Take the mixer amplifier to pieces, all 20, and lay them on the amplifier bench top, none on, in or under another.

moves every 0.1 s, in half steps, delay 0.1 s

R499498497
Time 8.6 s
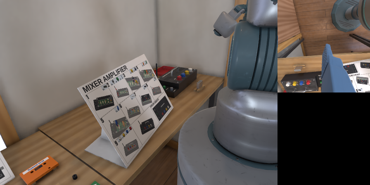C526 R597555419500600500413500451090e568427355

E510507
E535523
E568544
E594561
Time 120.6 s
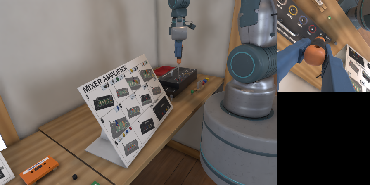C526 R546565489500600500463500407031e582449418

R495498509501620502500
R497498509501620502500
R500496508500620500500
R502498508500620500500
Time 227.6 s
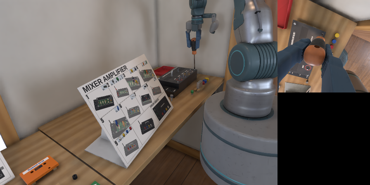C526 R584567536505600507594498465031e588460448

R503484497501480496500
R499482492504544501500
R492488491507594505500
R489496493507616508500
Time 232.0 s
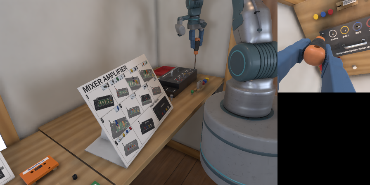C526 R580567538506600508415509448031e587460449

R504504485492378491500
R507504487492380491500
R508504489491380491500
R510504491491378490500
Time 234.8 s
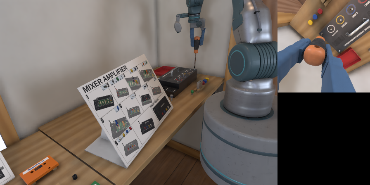C526 R581565540506600507407503537031e587461449

R512494501507620510500
R511496498508620509500
R511496495507612507500
R506496496505570504500
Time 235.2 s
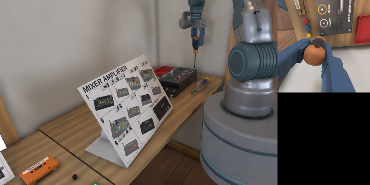C526 R584565540505600507471495596031e588461449

R501498496502526500500
hold
hold
R505498492502550504500
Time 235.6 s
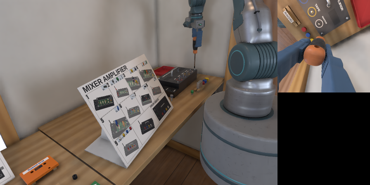C526 R584565540506600507492493599031e588461449

R507502489506592506500
R505508490504568504500
R503512495500516500500
R498510501497454497500
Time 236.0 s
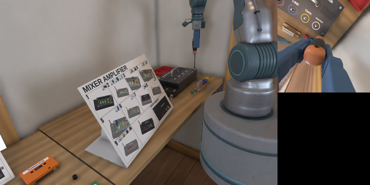C526 R585566539506600507535492593031e588461449

R496504501494406494500
R492502502492382492500
R490502502492378492500
R490502500491378492500
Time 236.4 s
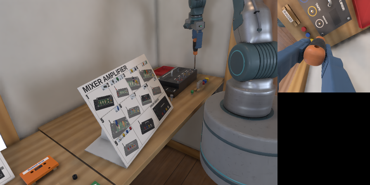C526 R584567540506600507468495595031e588461450

R490504498493378492500
R490504493493378492500
R491504489492378494500
R492504488492378493500
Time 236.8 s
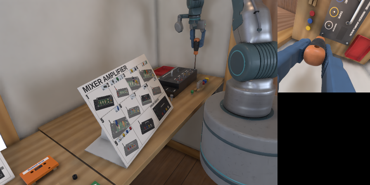C526 R582567540506600508406503534031e587461450

R493504487490378492500
R496504486490380492500
R500504484492380492500
R501504483491378491500
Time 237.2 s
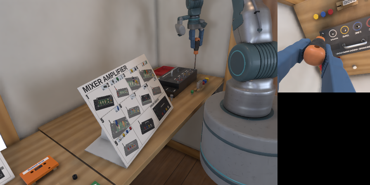C526 R580567538506600508415509449031e587460448

R504502485490378490500
R507502486490380490500
R510502488491380491500
R512502489491378490500
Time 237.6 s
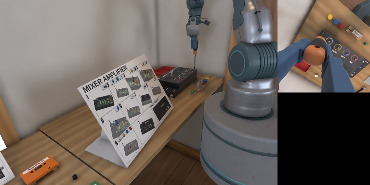C526 R581567536505600507487508401031e587459447

R510502492492378488500
R511500494492378488500
R512500497493380490500
R513500500492380491500
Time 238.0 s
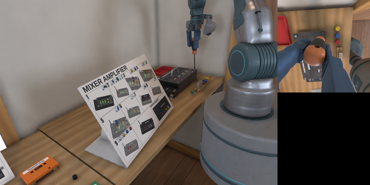C526 R583567536505600507570501429031e588459447

R511498501494386489500
R506492499496428493500
R503482495499480498500
R499482492502544502500
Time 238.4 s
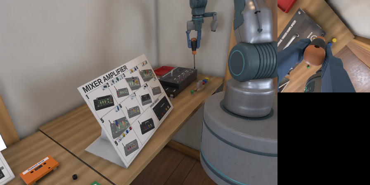C526 R585566536505600506599496485031e588459447

R493490493507594505500
R490498495506616507500
R489498497507620508500
R490498498508620509500
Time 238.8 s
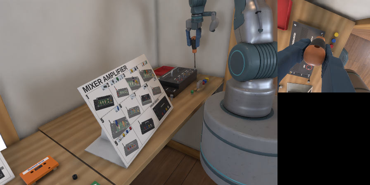C526 R583565535506600507567501426031e588459446

R491496499507620510500
R491496501507618509500
R491496505507618509500
R492496506506620508500
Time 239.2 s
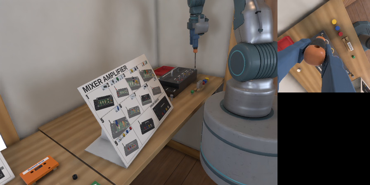C526 R581565536506600507485508401031e587459447

R496496507507620509500
R498496505507618510500
R502496506508618509500
R502496507507620508500
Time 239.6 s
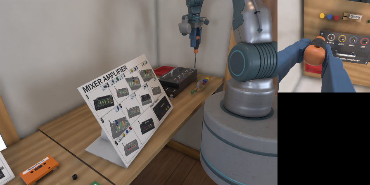C526 R580565538505600507413508451031e587460448

R506496507508620508500
R507496505509620508500
R508494504508620508500
R511494501507620509500
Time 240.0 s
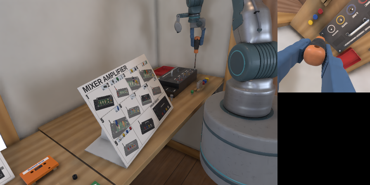C526 R581565540506600507407503538031e587461449

R512496501507620510500
R511496498508620509500
R509496494507612507500
R504496495505570504500
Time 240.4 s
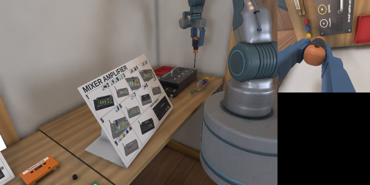C526 R584564540505600507471495596031e588461449

R501496496502524500500
R500496496500504498500
hold
R500498498
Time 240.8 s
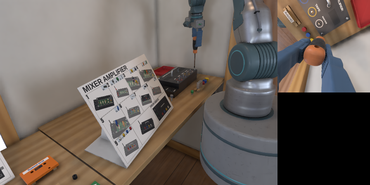C526 R584564540506600507492493599031e588460449

R500498496500508502500
R505502492502550504500
R509504488506586506500
R507510491504566504500
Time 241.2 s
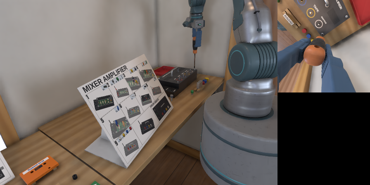C526 R585565540506600506517493598031e588460449

R503512495501516502500
R498510501497454497500
R494506502494406494500
R490504502492382492500
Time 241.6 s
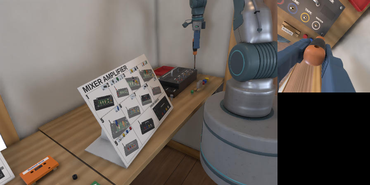C526 R585567540505600507512492599031e588461450

R490504500492378492500
R490504498491378492500
R491504496493378492500
R490506493490378493500
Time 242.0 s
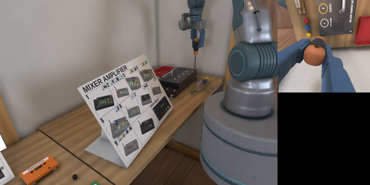C526 R583567541506600507431499572031e587461450

R490506490491378492500
R492506488491378491500
R495506487492378492500
R498506486490378492500
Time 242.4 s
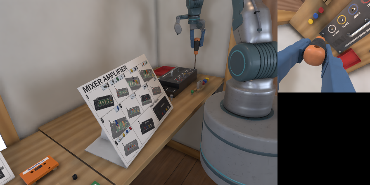C526 R581567539506599508401507491031e587461449

R499506485490378492500
R501504483491378491500
R503504482492378491500
R506504485491380489500
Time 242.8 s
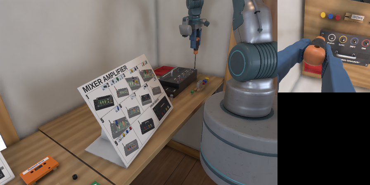C526 R580567537505600508446509416031e587460447

R508502489490380489500
R510502491491378490500
R512502492492378490500
R512502492492378490500
